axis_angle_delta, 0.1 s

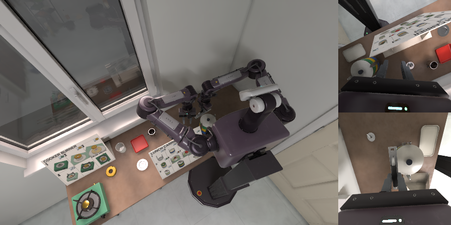R 425 -3 1030, 0 1 -100, -97 -25 0, 15. L 338 169 1103, -23 8 -97, 33 94 0, 36. Base. Camera -147 378 2118, 51 -9 -85, -31 -95 -8

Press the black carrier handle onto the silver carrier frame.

right position: -1.4 -0.7 -0.1; gripper: 0.0
left position: 0.0 0.0 0.0; rotation: 0.58 -0.81 -0.03 0.1
base: 0.0 0.0 0.0
